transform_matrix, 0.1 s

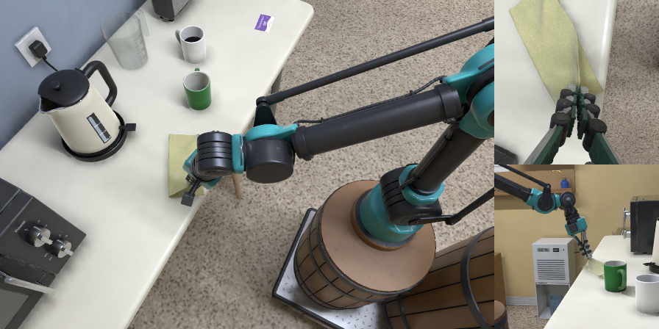R 737 186 958, 35 -6 -93, -92 15 -36, 2. Camera 464 468 1766, 19 -43 -89, -90 -44 2
matrix: -0.165 -0.921 0.352 0.737 -0.986 0.152 -0.062 0.186 0.004 -0.358 -0.934 0.958; gripper: 0.002

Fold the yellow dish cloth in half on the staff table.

matrix: -0.199 -0.851 0.485 0.725 -0.980 0.174 -0.097 0.188 -0.002 -0.495 -0.869 0.945
